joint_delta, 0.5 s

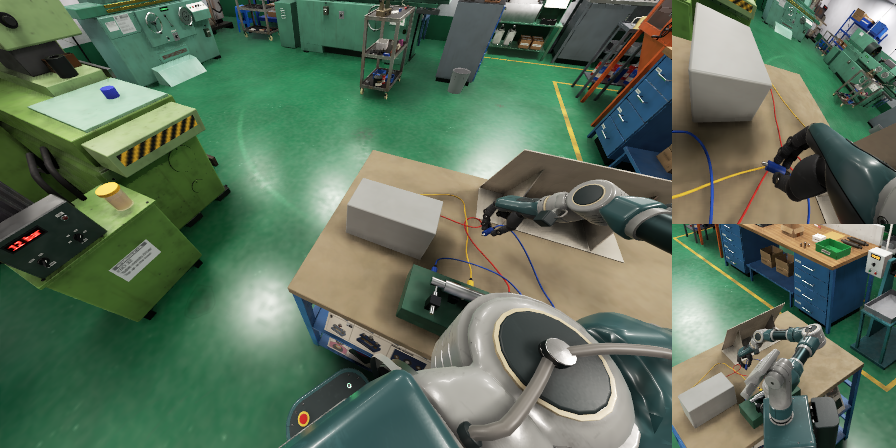R joints 83 126 -106 96 120 -39 -40, 225 -610 105, 0 7 -100, 99 -12 -1, 9, tips 14 34 124, 24 57 126, 6 59 125, -10 43 56, -22 41 51. Torso joints 750. Base. Head -30 52. Camera 114 -44 615, 53 -30 -79, -50 -87 0

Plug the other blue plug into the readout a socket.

R532392503439512429418491t502516495i498491496m500494497r500500500l501499501 E501500
